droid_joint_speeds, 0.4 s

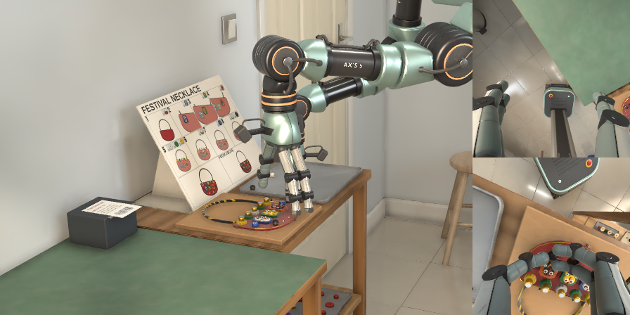R joints -9 11 89 11 -80 -65, 359 -308 39, 0 0 -100, 43 90 0, 3, tips 0 -12 130, 12 10 131, -12 7 130. L joints 41 -12 58 -9 -99 96, 614 135 243, 0 0 -100, 0 -100 0, 126, tips 0 75 145, 12 -74 147, -12 -74 147. Torso joints 945. Base. Camera 1195 1283 699, -38 -88 -29, -91 41 -4

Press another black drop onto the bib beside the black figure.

[0.03, -0.02, -0.10, -0.02, 0.06, -0.01, 1.00, 0.000, 0.000, 0.000, 0.000, 0.000, 0.000, 0.000, 0.000, 0.000, 0.00, 0.00, 0.00, 0.00, 0.00, 0.00, 0.00, 0.000, 0.000, 0.000, 0.000, 0.000, 0.000, 0.000, 0.000, 0.000, 0.000, 0.000, 0.000, 0.000]
